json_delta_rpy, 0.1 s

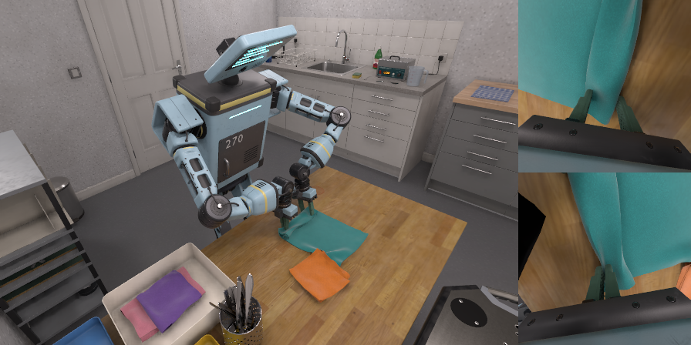R 336 -10 784, 7 0 -100, 100 1 7, 5. L 340 148 770, 25 1 -97, -97 -1 -25, 43. Base. Camera 917 -710 1651, -61 58 -54, 71 70 -4

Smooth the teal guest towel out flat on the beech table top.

{"right": {"grip": 0.05}, "left": {"position": {"x": -0.4, "y": -0.3, "z": 0.2}, "rotation": {"roll": 0.3, "pitch": 0.2, "yaw": 0.1}, "grip": 0.35}}
